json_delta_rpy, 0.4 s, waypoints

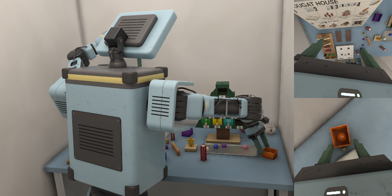R 533 -432 41, -6 -45 -89, -99 13 0, 62. L 480 296 415, 0 0 -100, 0 -100 0, 110. Base. Camera -937 -794 765, 78 55 -28, 55 -83 -8

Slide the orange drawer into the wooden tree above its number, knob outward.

{"right": {"position": {"x": -1.0, "y": -2.6, "z": -18.0}, "rotation": {"roll": -0.3, "pitch": 0.1, "yaw": -0.2}}, "left": {"position": {"x": -0.1, "y": 0.0, "z": -0.1}}, "base": {"forward": 0.1, "left": 0.0, "turn_left": 0.0}}
